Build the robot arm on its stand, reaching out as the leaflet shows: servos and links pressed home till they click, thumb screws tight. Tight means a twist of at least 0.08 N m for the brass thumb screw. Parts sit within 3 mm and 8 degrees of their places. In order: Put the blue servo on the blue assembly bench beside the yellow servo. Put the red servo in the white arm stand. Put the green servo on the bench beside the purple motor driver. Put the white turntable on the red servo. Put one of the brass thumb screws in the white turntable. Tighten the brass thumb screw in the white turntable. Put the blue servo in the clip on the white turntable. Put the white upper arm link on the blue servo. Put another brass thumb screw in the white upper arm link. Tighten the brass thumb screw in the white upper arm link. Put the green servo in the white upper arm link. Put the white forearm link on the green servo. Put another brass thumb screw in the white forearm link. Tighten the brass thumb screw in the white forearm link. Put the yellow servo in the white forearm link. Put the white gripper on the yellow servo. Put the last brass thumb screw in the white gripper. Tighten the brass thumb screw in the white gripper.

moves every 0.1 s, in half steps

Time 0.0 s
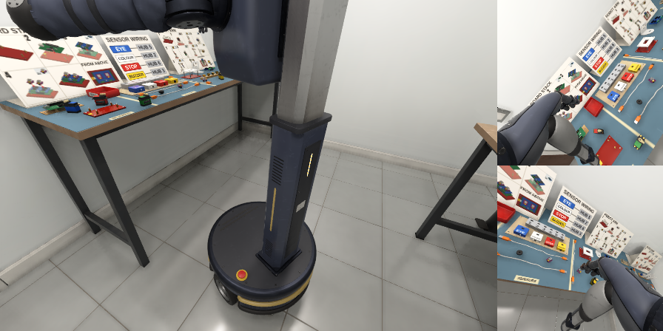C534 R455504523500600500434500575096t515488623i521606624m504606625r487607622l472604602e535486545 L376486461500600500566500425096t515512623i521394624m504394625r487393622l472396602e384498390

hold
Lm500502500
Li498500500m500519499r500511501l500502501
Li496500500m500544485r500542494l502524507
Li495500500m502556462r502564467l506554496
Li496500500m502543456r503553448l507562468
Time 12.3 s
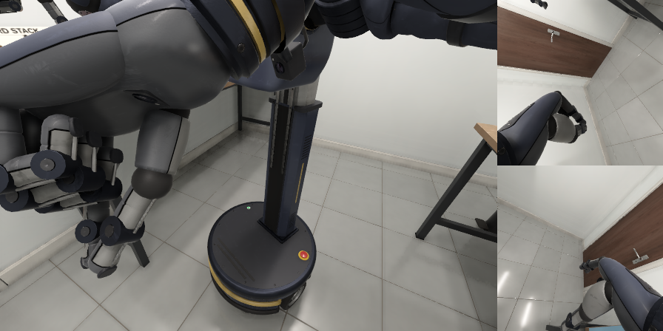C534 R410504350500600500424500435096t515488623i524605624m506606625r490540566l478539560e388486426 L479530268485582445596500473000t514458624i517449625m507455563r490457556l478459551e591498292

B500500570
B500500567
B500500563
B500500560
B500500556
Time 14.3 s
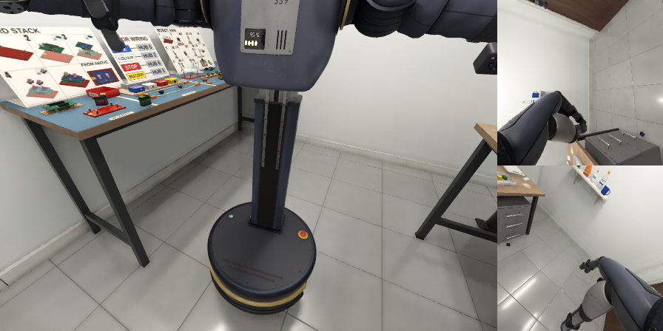C534 R460504301500600500470500405096t515488623i524605624m506606625r490540566l478539560e400486358 L561530268516582445596500529000t514458624i517449625m507455563r490457556l478459551e642499344

R511506502501502490500
R517512502502502483500e496510504
R526516504503502479500e494510503
R534518507504504471500e495510506
R543520509507508463500e493520507
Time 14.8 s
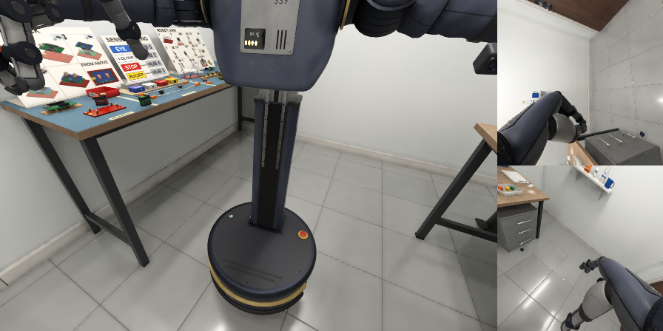C534 R465507302514599502469506405096t515488623i524605624m506606625r490540566l478539560e399488359 L561530268516582445596500529000t514458624i517449625m507455563r490457556l478459551e642499344

R550520510511510456500e493526507
R557518514516512450500e492526509
R560514520518516444500e492526512
R563508522524520438500e494530513
R565502526531524433500e491534516 L501500501
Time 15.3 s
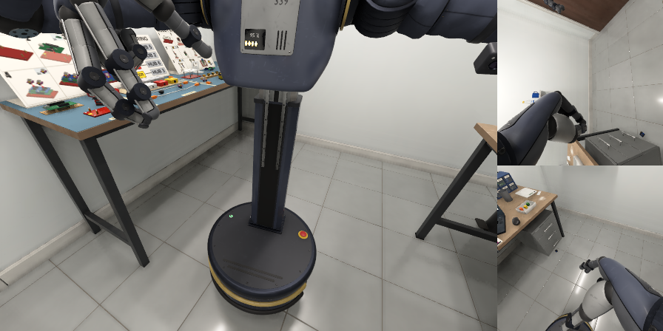C534 R485511307564576511467539414096t515488623i524605624m506606625r490540566l478539560e397496362 L561530268516582445596500529000t514458624i517449625m507455563r490457556l478459551e642499344

R567494528537526429500e492538517
R562484527544530424500e491538522
R554472524553534421500e491538525
R544464520562534419500e489538527
R533458514571534419500e491540527
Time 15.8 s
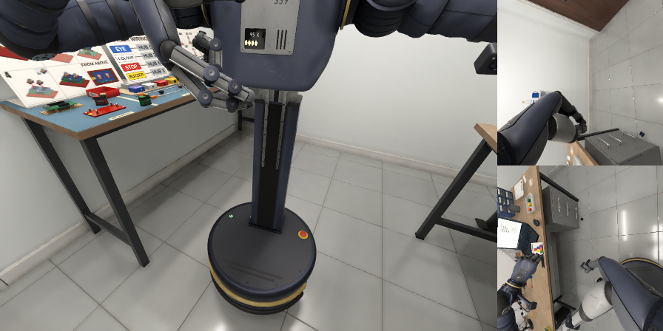C534 R501505313598517507489584447096t515488623i524605624m506606625r490540566l478539560e395506367 L561530268516582445596500529000t514458624i517449625m507455563r490457556l478459551e642499344

R520454505579536418500e493540529
R507454495586536416500e490538534
R491458486593534415500e495542536
R475466477599530414500e496542537
R462478468600528413500e495536538
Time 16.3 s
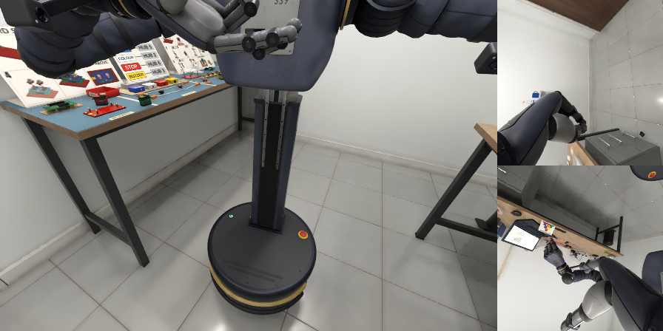C534 R501489309574453451563575522096t515488623i524605624m506606625r490540566l478539560e393516376 L561530268516582445596500529000t514458624i517449625m507455563r490457556l478459551e642498344

R453490463603526413500e495534538
R446508459605524411500e496534540
R438524458603522410500e498534541
R433540461599522409500
R432554468596524409500
